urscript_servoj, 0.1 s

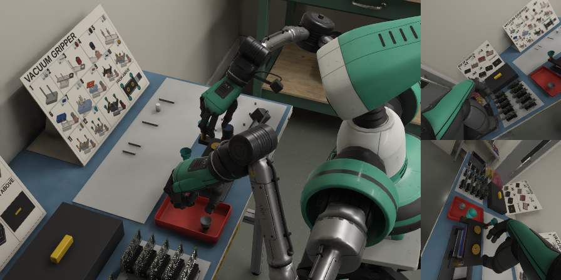R joints 102 45 -70 123 84 -73 13, 437 -17 167, 15 -7 -99, 44 90 0, 35, tips 15 22 124, 24 72 125, 7 71 125, -10 40 66, -21 39 59. L joints 14 87 60 115 100 -115 25, 321 400 349, 0 0 -100, -100 0 0, 34, tips 15 -23 124, 24 -71 125, 7 -71 125, -10 -40 66, -21 -39 60. Torso joints 190. Base. Camera 28 1088 1169, 27 -70 -66, -93 -37 0
servoj([1.7818, 0.7780, -1.2302, 2.1410, 1.4648, -1.2708, 0.2269]) # right
rq_move(163) # right
set_thumb([0.015, 0.022, 0.124]) # right
set_index([0.024, 0.072, 0.125]) # right
set_middle([0.007, 0.071, 0.125]) # right
set_ring([-0.010, 0.040, 0.066]) # right
set_little([-0.021, 0.039, 0.059]) # right
servoj([0.2502, 1.5265, 1.0525, 2.0043, 1.7427, -2.0051, 0.4379]) # left
rq_move(166) # left
set_thumb([0.015, -0.023, 0.124]) # left
set_index([0.024, -0.071, 0.125]) # left
set_middle([0.007, -0.071, 0.125]) # left
set_ring([-0.010, -0.040, 0.066]) # left
set_little([-0.021, -0.039, 0.060]) # left
set_torso([0.190])
set_base([0.000, 0.000, 0.0000])

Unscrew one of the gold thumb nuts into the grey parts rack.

servoj([1.7785, 0.7760, -1.2344, 2.1423, 1.4581, -1.2692, 0.2303]) # right
set_index([0.024, 0.071, 0.125]) # right
set_ring([-0.010, 0.040, 0.065]) # right
set_thumb([0.015, -0.022, 0.124]) # left
set_index([0.024, -0.071, 0.126]) # left
set_ring([-0.011, -0.040, 0.066]) # left
set_base([0.000, 0.000, -0.0002])
